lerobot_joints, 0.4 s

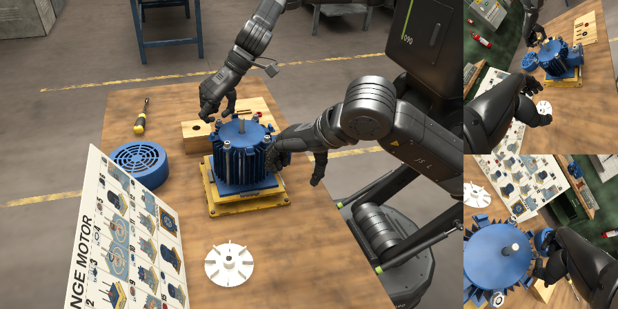R joints 93 13 -98 74 62 -59 46, 610 6 195, 5 -11 -99, 92 39 0, 11, tips 18 29 106, 18 65 107, 6 44 74, -10 40 66, -22 39 60. L joints 50 49 -24 95 82 -89 -28, 497 288 243, 0 0 -100, -57 82 0, 59, tips 15 -10 125, 21 -84 126, 4 -84 125, -13 -85 122, -28 -87 109. Torso joints 304. Base. Camera 720 756 702, -15 -76 -64, -98 20 -1
{"right_j1.pos": 93.0, "right_j2.pos": 13.3, "right_j3.pos": -98.1, "right_j4.pos": 74.0, "right_j5.pos": 61.9, "right_j6.pos": -59.1, "right_j7.pos": 45.9, "right_grip.pos": 11, "right_thumb_x.pos": 17.6, "right_thumb_y.pos": 29.1, "right_thumb_z.pos": 106.5, "right_index_x.pos": 17.9, "right_index_y.pos": 65.3, "right_index_z.pos": 107.4, "right_middle_x.pos": 6.3, "right_middle_y.pos": 43.9, "right_middle_z.pos": 73.9, "right_ring_x.pos": -10.3, "right_ring_y.pos": 40.3, "right_ring_z.pos": 65.9, "right_little_x.pos": -21.6, "right_little_y.pos": 39.4, "right_little_z.pos": 59.7, "left_j1.pos": 50.2, "left_j2.pos": 48.9, "left_j3.pos": -23.6, "left_j4.pos": 94.6, "left_j5.pos": 81.6, "left_j6.pos": -88.8, "left_j7.pos": -27.8, "left_grip.pos": 62, "left_thumb_x.pos": 14.9, "left_thumb_y.pos": -9.8, "left_thumb_z.pos": 124.6, "left_index_x.pos": 20.8, "left_index_y.pos": -84.1, "left_index_z.pos": 125.7, "left_middle_x.pos": 4.0, "left_middle_y.pos": -84.2, "left_middle_z.pos": 125.4, "left_ring_x.pos": -12.7, "left_ring_y.pos": -85.1, "left_ring_z.pos": 121.5, "left_little_x.pos": -27.8, "left_little_y.pos": -87.2, "left_little_z.pos": 108.8, "t1.pos": 304.3, "forward.pos": 0.0, "left.pos": 0.0, "turn_left.pos": 0.0}

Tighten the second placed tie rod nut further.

{"right_j1.pos": 91.9, "right_j2.pos": 14.7, "right_j3.pos": -97.0, "right_j4.pos": 73.3, "right_j5.pos": 64.9, "right_j6.pos": -54.5, "right_j7.pos": 35.9, "right_grip.pos": 12, "right_thumb_x.pos": 17.7, "right_thumb_y.pos": 29.0, "right_thumb_z.pos": 106.5, "right_index_x.pos": 17.3, "right_index_y.pos": 64.8, "right_index_z.pos": 108.2, "right_middle_x.pos": 6.1, "right_middle_y.pos": 43.9, "right_middle_z.pos": 74.1, "right_ring_x.pos": -10.4, "right_ring_y.pos": 40.4, "right_ring_z.pos": 66.0, "right_little_x.pos": -21.4, "right_little_y.pos": 39.7, "right_little_z.pos": 59.1, "left_j1.pos": 50.3, "left_j2.pos": 48.9, "left_j3.pos": -23.6, "left_j4.pos": 94.6, "left_j5.pos": 81.5, "left_j6.pos": -88.8, "left_j7.pos": -27.8, "left_grip.pos": 62, "left_thumb_x.pos": 15.0, "left_thumb_y.pos": -9.5, "left_thumb_z.pos": 124.6, "left_index_x.pos": 20.8, "left_index_y.pos": -84.1, "left_index_z.pos": 125.6, "left_middle_x.pos": 4.4, "left_middle_y.pos": -84.2, "left_middle_z.pos": 125.4, "left_ring_x.pos": -12.8, "left_ring_y.pos": -85.2, "left_ring_z.pos": 121.6, "left_little_x.pos": -27.8, "left_little_y.pos": -87.3, "left_little_z.pos": 108.8, "t1.pos": 304.3, "forward.pos": 0.1, "left.pos": 0.0, "turn_left.pos": 0.0}
